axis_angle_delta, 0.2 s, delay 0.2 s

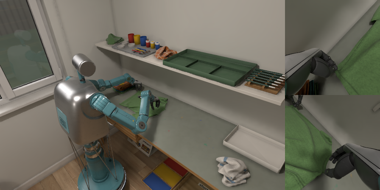R 555 -238 885, 3 1 -100, 100 9 3, 31, tips 15 24 125, 21 70 126, 4 70 126. L 726 175 828, 5 0 -100, -100 8 -5, 0, tips 13 -52 120, 22 -50 123, 5 -58 126. Base. Camera -398 -1248 1875, 54 66 -52, 74 -67 -9

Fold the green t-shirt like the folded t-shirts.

right position: 4.0 1.9 0.8; rotation: 0.12 -0.89 0.43 3.9; gripper: 4.2; thumb: 0.0 -0.6 0.0; index: 0.0 0.6 0.0; middle: 0.0 0.5 0.0
left position: 0.0 0.0 0.0; thumb: 0.7 -2.6 -1.7; index: -0.2 1.9 -1.1; middle: 0.0 1.4 -0.8
base: 0.0 0.0 0.0
